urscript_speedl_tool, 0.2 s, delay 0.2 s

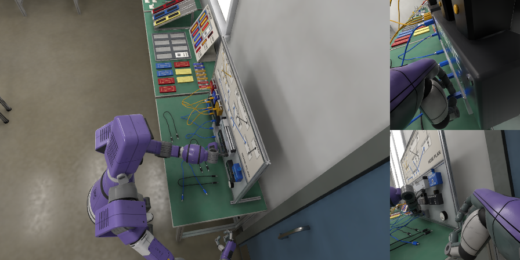R 267 1455 237, -26 50 82, 72 -47 51, 12, tips 18 28 106, 18 66 108, 6 43 74, -10 40 66. L 276 1522 762, 33 94 8, 18 2 -98, 0, tips 14 -39 106, 18 -59 108, 6 -45 63, -10 -43 56. Base. Camera 1576, 7 85 52, 100 -8 0

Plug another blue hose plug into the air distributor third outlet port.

speedl(in_tool([0.000, 0.000, 0.000, 0.00, 0.00, 0.00]), a=5) # right
rq_move(223) # right
set_thumb([0.000, 0.000, 0.000]) # right
set_index([0.000, 0.000, 0.000]) # right
set_middle([0.000, 0.000, 0.000]) # right
set_ring([0.000, 0.000, 0.000]) # right
speedl(in_tool([-0.012, 0.001, -0.005, 0.00, 0.00, 0.00]), a=5) # left
rq_move(255) # left
set_thumb([0.000, 0.000, 0.000]) # left
set_index([0.000, 0.000, 0.000]) # left
set_middle([0.000, 0.000, 0.000]) # left
set_ring([0.000, 0.000, 0.000]) # left
set_base([0.002, 0.000, 0.00])
